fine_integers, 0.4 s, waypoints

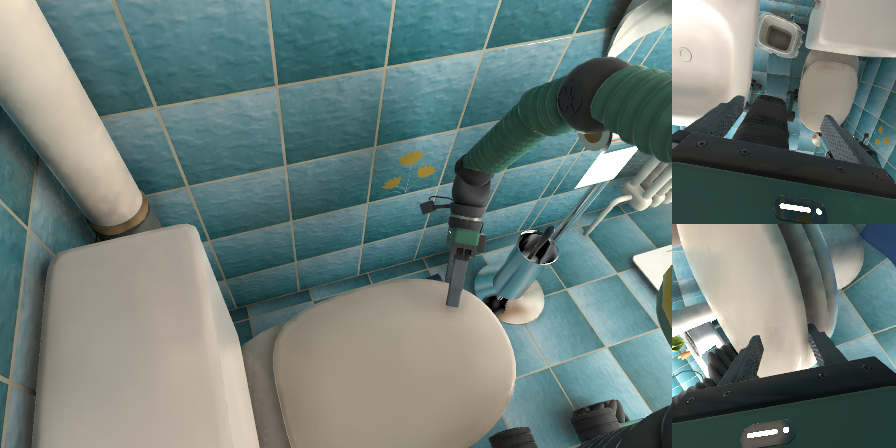R 186 -452 438, 27 68 -69, -31 -62 -73, 62. L 449 -40 1082, 0 0 -100, 0 -100 0, 110. Camera 514 -119 1236, -13 -57 -81, -98 20 2
18551,-45236,43770,-22774,5030,-1588,6248,44892,-4019,108155,-31398,-3,33,11000

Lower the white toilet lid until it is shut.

17809,-46983,43249,-23123,4718,-1864,6213,44885,-4008,108151,-31406,-1,16,11000
